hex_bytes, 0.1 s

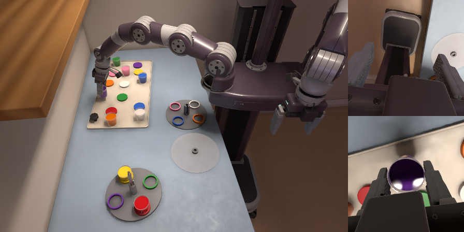R -384 776 957, -24 97 1, 5 0 100, 53. L 356 530 463, 0 100 0, -100 0 1, 94. Base. Camera 853, 0 72 70, 100 0 0

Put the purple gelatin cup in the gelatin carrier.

7F470A78E8008008008C4800800800800800800000800800800
